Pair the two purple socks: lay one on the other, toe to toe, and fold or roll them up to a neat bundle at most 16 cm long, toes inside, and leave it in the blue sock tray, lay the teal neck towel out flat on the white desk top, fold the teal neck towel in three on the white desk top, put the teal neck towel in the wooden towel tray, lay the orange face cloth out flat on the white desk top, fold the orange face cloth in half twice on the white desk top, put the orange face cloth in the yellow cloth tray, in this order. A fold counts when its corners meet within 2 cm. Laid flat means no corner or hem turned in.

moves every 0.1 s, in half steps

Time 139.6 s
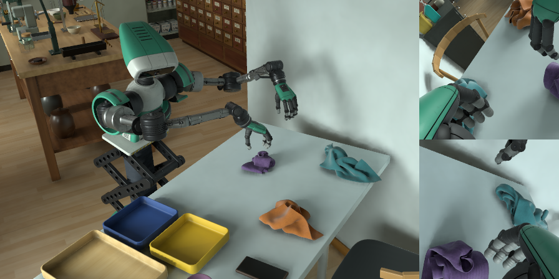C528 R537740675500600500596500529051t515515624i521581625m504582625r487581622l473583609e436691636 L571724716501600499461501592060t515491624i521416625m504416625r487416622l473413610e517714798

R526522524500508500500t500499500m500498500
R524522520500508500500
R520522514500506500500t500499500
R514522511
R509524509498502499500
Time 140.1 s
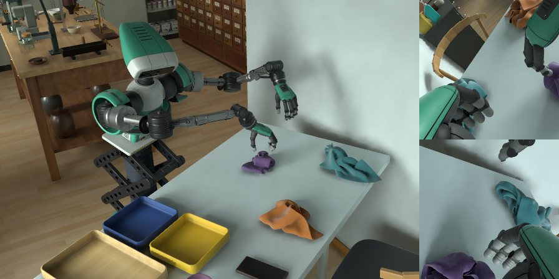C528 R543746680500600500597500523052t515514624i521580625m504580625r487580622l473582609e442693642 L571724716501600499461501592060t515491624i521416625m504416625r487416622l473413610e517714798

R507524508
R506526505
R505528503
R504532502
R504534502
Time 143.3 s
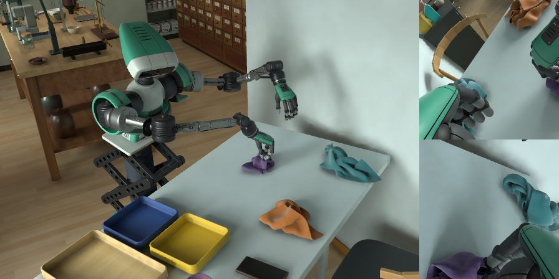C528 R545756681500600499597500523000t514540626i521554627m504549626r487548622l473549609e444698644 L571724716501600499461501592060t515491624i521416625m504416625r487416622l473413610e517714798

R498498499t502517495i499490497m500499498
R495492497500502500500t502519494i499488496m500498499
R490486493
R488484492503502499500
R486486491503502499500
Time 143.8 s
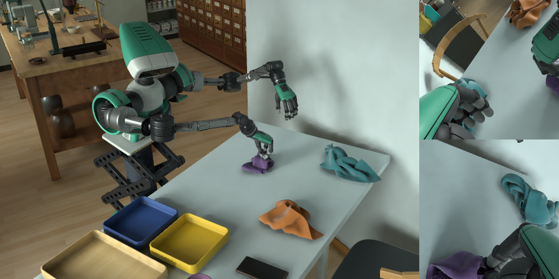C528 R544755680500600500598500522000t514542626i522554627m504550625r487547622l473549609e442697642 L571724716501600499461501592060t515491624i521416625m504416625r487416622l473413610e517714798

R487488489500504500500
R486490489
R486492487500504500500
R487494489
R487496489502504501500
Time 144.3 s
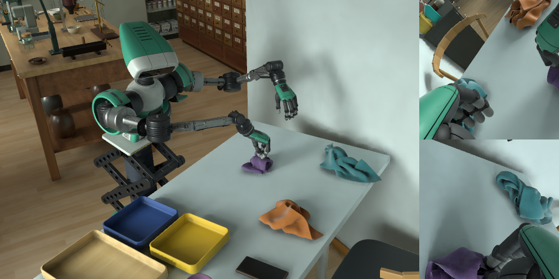C528 R540752677501600500598499519000t514542626i522554627m504550625r487547622l473549609e439695638 L571724716501600499461501592060t515491624i521416625m504416625r487416622l473413610e517714798

R486498489
R484500488500504500500
R484502488
R486504489500504500500
R486506487499504502500
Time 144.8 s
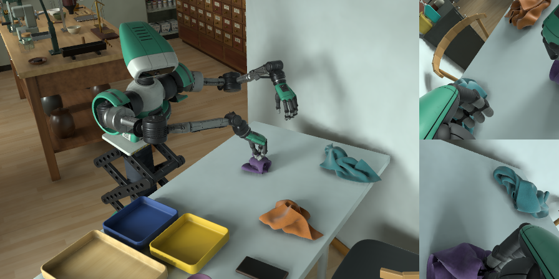C528 R537753674501600501599499516000t514542626i522554627m504550625r487547622l473549609e436695635 L571724716501600499461501592060t515491624i521416625m504416625r487416622l473413610e517714798

R484506488499504502500
R484506488500504500500
R484506488500504500500
R485508490500504500500
R487510489500504500500
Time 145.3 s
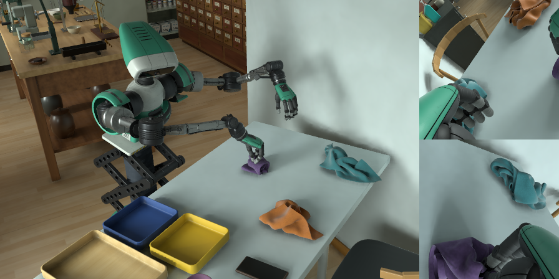C528 R533755672500600500599500513000t514542626i522554627m504550625r487547622l473549609e433694632 L571724716501600499461501592060t515491624i521416625m504416625r487416622l473413610e517714798

R487512489500506500500
R487514489500506500500
R489514490
R492510494500502500500
R496504498
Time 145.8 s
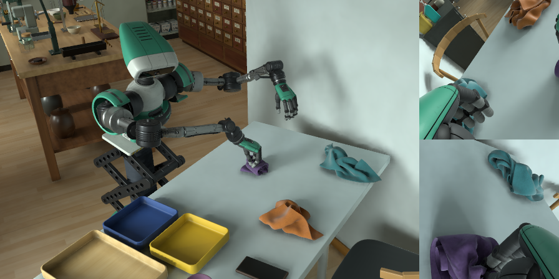C528 R530758669500600500600500509000t514542626i522554627m504550625r487547622l473549609e431695630 L571724716501600499461501592060t515491624i521416625m504416625r487416622l473413610e517714798

hold
hold
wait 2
R499506502
R499510502499500502500i498488496
R497510501t502511496i498492497m500501499r500503500l499503501
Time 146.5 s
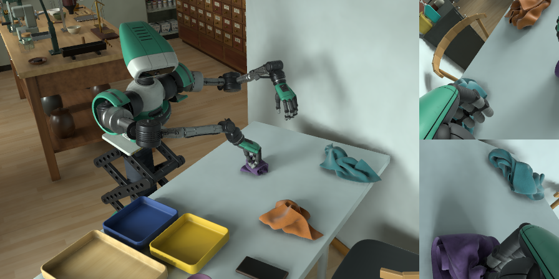C528 R530759669500600500600500509000t514542626i522554627m504550625r487547622l473549609e431696630 L571724716501600499461501592060t515491624i521416625m504416625r487416622l473413610e517714798

R496502498t502506498i499493498m501500500
R494496495t502496499i499502499m500506500r500509500l501506500
R492490494t502502499i500497499m500501501r500502500l500502500
R492486494500502500500t502497499i499504499m500506501r500506500l499507500
R492480494t503500499i500503499m500502501r500501500l500503500e494482495
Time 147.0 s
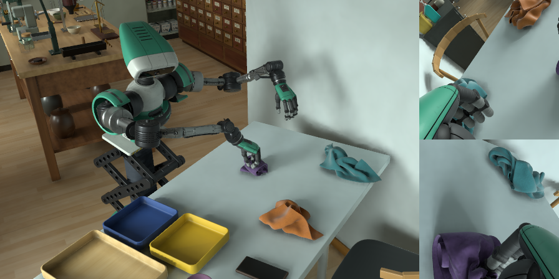C528 R529758668500600500600500508000t513539625i521553626m504553625r487553622l472555609e430695629 L571724716501600499461501592060t515491624i521416625m504416625r487416622l473413610e517714798

R492474494498504499500t503494498i500510497m500507500r500507500l501506500 Le500494504
R491470496498506499500t502498499i500506498m500501500r500501500l501501500
R493468497500508500500t500494500i500508500m500505500r500506500l500506500
R495470497502510501500t499496501i500503502m500504500r500505500l500505500
R499470497500512500500t499491501i500507502m500510500r500509500l500508500
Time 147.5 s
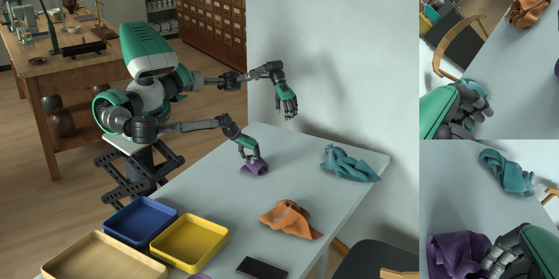C528 R527751667500600500600500503013t516534624i521563625m504560626r487560622l473562609e428690628 L571724716501600499461501592060t515491624i521416625m504416625r487416622l473413610e517713798

R498470499500514500500t499496500i500501500m500504499r500504500l500504500
R498470504500516500500t499493500i500505500m500507500r500507500l500508500
R496470505500518500500t500499500i500500499m500501500r500501500l500502500
R497472505500522500500t500494500i500506500m500506500r500506500l500507500
R496472503500526500500t500498500i500502500m500502500r500502500l500501500
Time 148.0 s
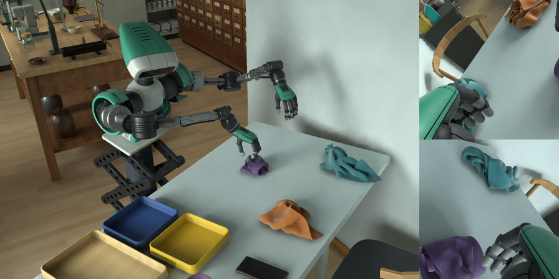C528 R527744667500600500599500488025t515527624i521567625m504567625r487568622l473570609e428686629 L571724716501600499461501592060t515491624i521416625m504416625r487416622l473413610e517713798

R496472503500528500500t500493500i500507500m500507500r500507500l500507500
R495474502499526502500t500489500i500510500m500510500r500511500l500510500
R497482501499518502500t500484500i500515500m500515500r500515500l500516500
Rt500482500i500518500m500517500r500517500l500514499
Rt500484500i500516500m500516500r500516500l501511498
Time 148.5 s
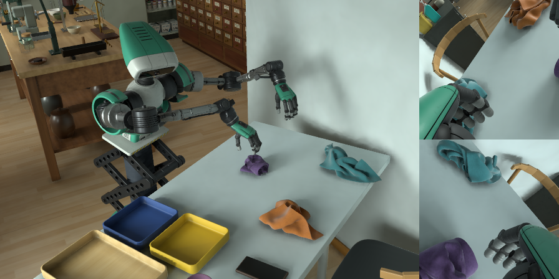C528 R526739668500600500596500470059t515510625i521584625m504584625r487585622l472587610e429682631 L571724716501600499461501592060t515491624i521416625m504416625r487416622l473413610e517713798

Rl500507498
Rl500506498
hold
R497498501
R494498499 B501502500
R489500499 B503503500
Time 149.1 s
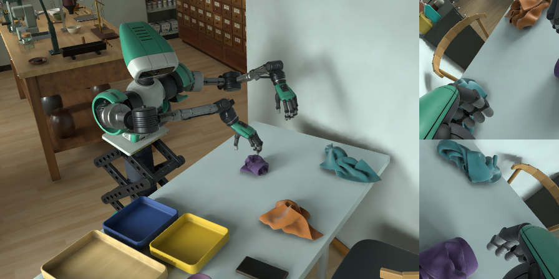C528 R526739668499600500596500471080t515499625i521594625m504594625r487595622l472596607e429682631 L571724716501600499461501592060t515491624i521416625m504416625r487416622l473413610e517713798

R487500498 B505505500
R486500497 B506505500
R479500497 B508507500
R476500499 B509508500
R472500498 B510509500
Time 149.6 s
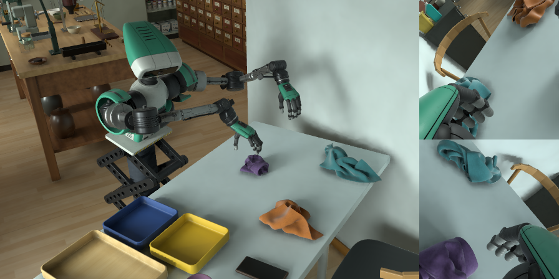C528 R526739668500600500596500471080t515499625i521594625m504594625r487595622l472596607e431681629 L575724717501600499461501592060t515491624i521416625m504416625r487416622l473413610e521713799

R472500498 B510510500
R469498496 B512511501
R467500495 B512511500
R466500497 B513511500
R464500496 B513512500
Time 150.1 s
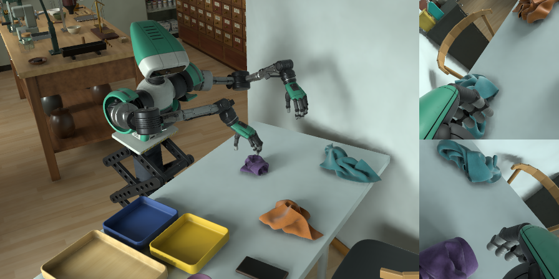C528 R526739668500600500596500471080t515499625i521594625m504594625r487595622l472596607e432681626 L583724717500600499461501592060t515491624i521416625m504416625r487416622l473413610e529713799

R464498496 B513512500
R466500497 B513512500
R466498497 B513512500
R469498496 B512511500
R470500497 B511510500
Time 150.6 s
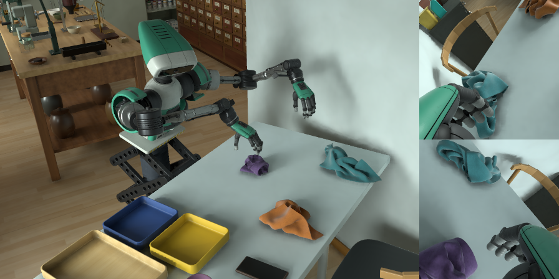C528 R526739668500600500596500471080t515499625i521594625m504594625r487595622l472596607e434681623 L592724718500600499461501592060t515491624i521416625m504416625r487416622l473413610e538713800

R470500499 B511510500
R472498498 B510509500
R479500498 B508508500
R481498498 B507507500
R483498498 B506506500
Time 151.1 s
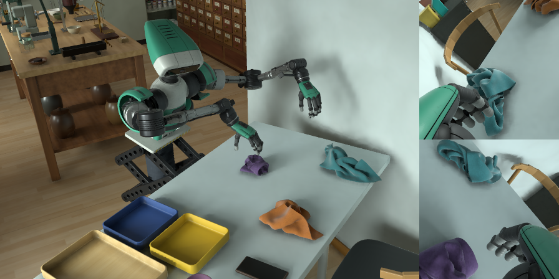C528 R526739668500600500596500471080t515499625i521594625m504594625r487595622l472596607e436681622 L598724719501600499461501592060t515491624i521416625m504416625r487416622l473413610e544713801

R487498498 B505504500
R492500498
B501501500
hold
R497498501
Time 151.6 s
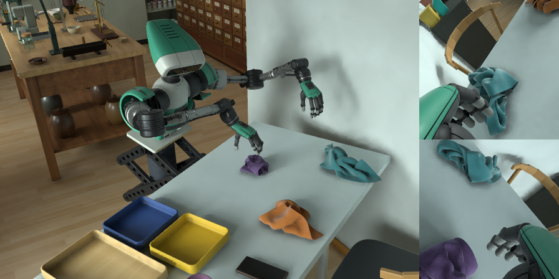C528 R526739668500600500596500471080t515499625i521594625m504594625r487595622l472596607e436681621 L600724719501600499461501592060t515491624i521416625m504416625r487416622l473413610e546713801

hold
hold
hold
hold
R503500504500514500500t500498500i500502500m500502500r500502500l500502499
R506500505500528500500t500497500i500503500m500503500r500503500
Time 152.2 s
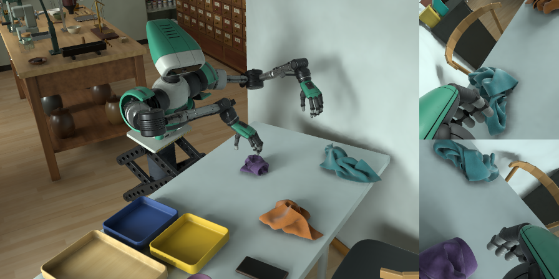C528 R526739668499600500594501465082t515498625i521595625m504595625r487596622l473596607e437681622 L600724719501600499461501592060t515491624i521416625m504416625r487416622l473413610e546713801

R509500509500536500500t500496500i500504500m500504500r500503500l500503499
R509500509500538500500
R508500506498538499500t500497500i500503500m500503500r500503499l499504498
R508500506498538499500t500497500m500503500r500503499
R508500506500536500500t500497500i500503500m500503500r500504500l500503499
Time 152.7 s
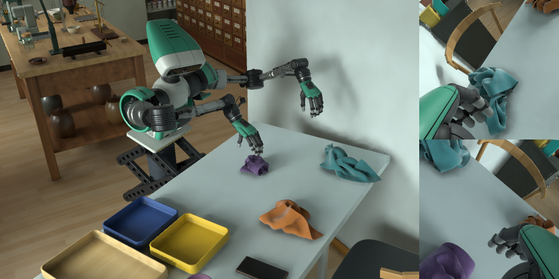C528 R529739670500600500578500437092t515493624i521600625m504600625r487600621l472600605e446679627 L600724719501600499461501592060t515491624i521416625m504416625r487416622l473413610e546713801

R507502508500536500500m500503500l500502499
R507502508500536500500t501498500i500503500m500503500r501503500l500502499
R507504508500536500500t501497500i500502500m500503500r501503500l500502499
R506504505500536500500
R507504503500536500500i500501500m500502500r500502500l500502499
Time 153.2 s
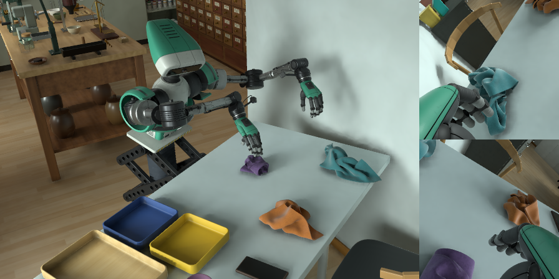C528 R531740671500600500557500418096t515490624i521603625m504604625r488605622l472603603e455678633 L600724719501600499461501592060t515491624i521416625m504416625r487416622l473413610e546713801

R506504505500536500500t500499500m500502500
R506504505498534499500t500498500i500503499r500501500
R505504504499534502500l500501499
R505504504500534500500
R504504506500536500500
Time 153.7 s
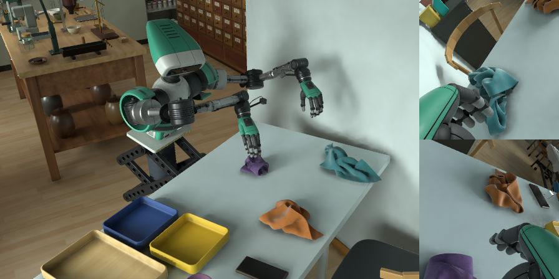C528 R532741672500600500527500404096t516488623i521606624m504606625r488607622l472602604e463680639 L600724719501600499461501592060t515491624i521416625m504416625r487416622l473413610e546713801

R505504504500534500500e526500528
R505504504500534500500e525492532
R505506504500534500500e522486533
R502504505500534500500
R500510504499534502500e521496530
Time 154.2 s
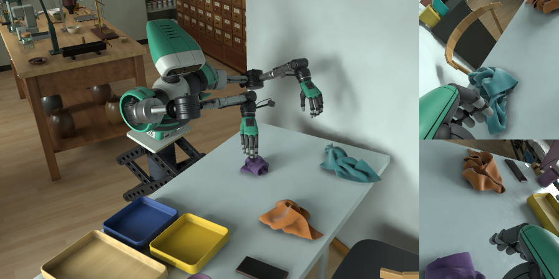C528 R533743674500600500497500400096t516488623i521606624m504606625r488607622l473601604e469679646 L600724719501600499461501592060t515491624i521416625m504416625r487416622l473413610e546713801

R503508504500534500500e519488534
R505510504500534500500
R505508504500534500500e517500528
R503514504500534500500e519520520
R504512502500534500500e516534512
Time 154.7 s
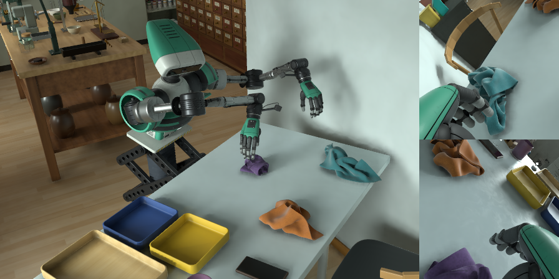C528 R534746675500600500467500406096t516488623i521606624m504606625r488607622l473601604e473679653 L600724719501600499461501592060t515491624i521416625m504416625r487416622l473413610e546713801

R504512502500532500500e516546508
R501514503500532500500e516546508
R500518504500532500500
R503516504500532500500
R503514504500530500500
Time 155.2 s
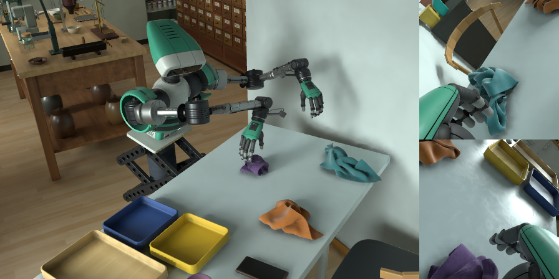C528 R535750675500600500442500418096t516488623i521606624m504606625r488607622l473601604e477688656 L600724719501600499461501592060t515491624i521416625m504416625r487416622l473413610e546713801

R499510502500520500500
hold
hold
hold
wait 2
R499510497
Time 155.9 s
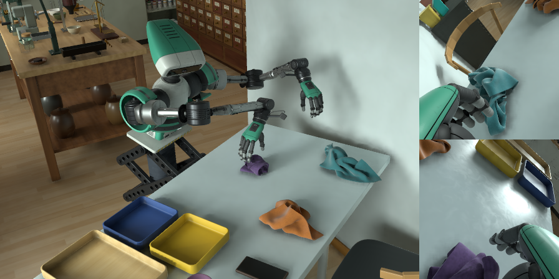C528 R535751675500600500437500422096t516488623i521606624m504606625r488607622l472602604e478690657 L600724719501600499461501592060t515491624i521416625m504416625r487416622l473413610e546713801

R499522493
R498532490
R499530493e499526493
R499530497498500499500e498534495
R501530498
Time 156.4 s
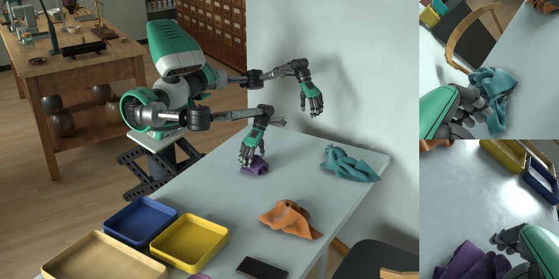C528 R535758674500600500438500422096t516488623i521606624m504606625r488607622l472602604e478695656 L600724719501600499461501592060t515491624i521416625m504416625r487416622l473413610e546713801

R501530498
R500532500
R499534502e499532497
R499530502e497538496
R498520499
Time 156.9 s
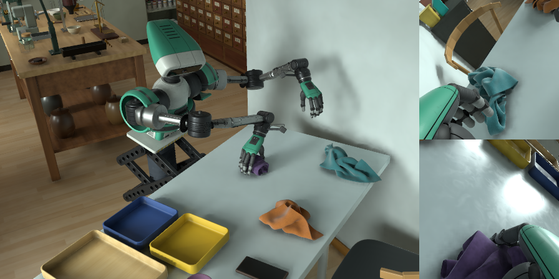C528 R535766674500600500437500422096t516488623i521606624m504606625r488607622l472602603e478702656 L600724719500600499461501592060t515491624i521416625m504416625r487416622l473413610e546714801

hold
hold
R499498502
hold
Rt499504502i500499501m500499500r500499500l500499501
Rt499507502m501500500r500494500l500498501
